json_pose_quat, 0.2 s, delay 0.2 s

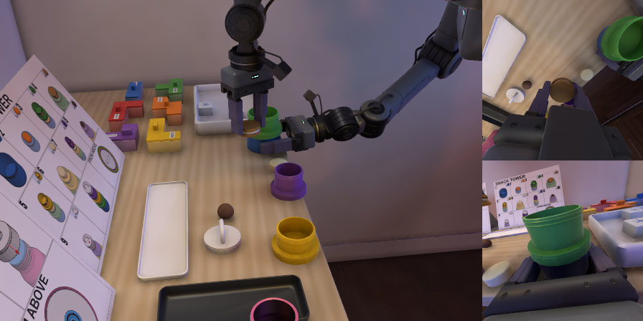R 480 -18 20, 86 51 -9, 51 -86 0, 81. L 455 140 140, 0 1 -100, -57 -82 0, 47. Base. Camera 156 955 557, 31 -81 -50, -94 -35 -3
{"right": {"position": [0.480, -0.018, 0.020], "rotation": [0.178, -0.711, -0.193, -0.652], "gripper": 0.081}, "left": {"position": [0.455, 0.140, 0.140], "rotation": [0.003, -0.955, 0.297, 0.001], "gripper": 0.047}, "base": [0.000, 0.000, 0.000]}

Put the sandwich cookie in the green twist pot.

{"right": {"rotation": [0.177, -0.711, -0.194, -0.652], "gripper": 0.073}, "left": {"position": [0.468, 0.060, 0.145], "rotation": [0.000, -0.977, 0.214, -0.001], "gripper": 0.045}}
